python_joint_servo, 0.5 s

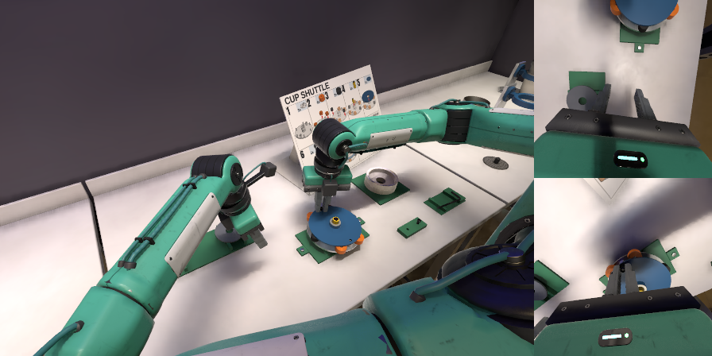R joints 71 6 -82 95 -109 96 111, 493 100 921, 0 1 -100, -41 -91 0, 9. L joints 57 70 -65 119 94 -77 -51, 471 299 947, -3 -35 -94, -100 9 0, 44. Torso joints 664. Base. Camera 80 484 1471, 68 -36 -64, -47 -88 0
right.servo_j([1.231, 0.099, -1.437, 1.649, -1.902, 1.682, 1.933])
right.gripper.move(0.009)
left.servo_j([1.002, 1.229, -1.132, 2.070, 1.634, -1.341, -0.897])
left.gripper.move(0.044)
torso.move(0.664)
base.move(0.000, 0.000, 0.000)

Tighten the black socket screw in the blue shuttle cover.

right.servo_j([1.162, 0.086, -1.361, 1.650, -1.975, 1.752, 2.711])
right.gripper.move(0.007)
